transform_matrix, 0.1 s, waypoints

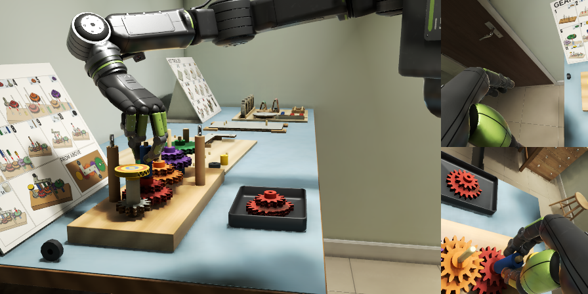R 512 -268 939, 0 0 -100, -59 81 1, 12, tips 15 34 124, 24 61 126, 6 61 125, -10 43 56, -22 41 51. L 424 -45 1273, 0 0 -100, -100 0 0, 96, tips 15 12 123, 21 -106 124, 4 -106 125, -13 -107 122, -28 -104 102. Base. Camera 665 492 1108, -35 -91 -20, -93 36 0
right matrix: -0.806 -0.592 -0.003 0.512 -0.592 0.806 0.005 -0.268 -0.001 0.005 -1.000 0.939; gripper: 0.012; thumb: 0.015 0.034 0.124; index: 0.024 0.061 0.126; middle: 0.006 0.061 0.125; ring: -0.010 0.043 0.056; little: -0.022 0.041 0.051
left matrix: 0.000 -1.000 -0.002 0.424 -1.000 0.000 0.002 -0.045 -0.002 0.002 -1.000 1.273; gripper: 0.096; thumb: 0.015 0.012 0.123; index: 0.021 -0.106 0.124; middle: 0.004 -0.106 0.125; ring: -0.013 -0.107 0.122; little: -0.028 -0.104 0.102
base: 0.000 0.000 0.000

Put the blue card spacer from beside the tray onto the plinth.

right matrix: -0.808 -0.590 0.002 0.513 -0.590 0.808 0.001 -0.269 -0.002 0.000 -1.000 0.937; gripper: 0.000; thumb: 0.016 0.046 0.120; index: 0.022 0.053 0.123; middle: 0.006 0.053 0.122; little: -0.021 0.041 0.052
left matrix: 0.000 -1.000 -0.001 0.424 -1.000 0.000 0.001 -0.045 -0.001 0.001 -1.000 1.273
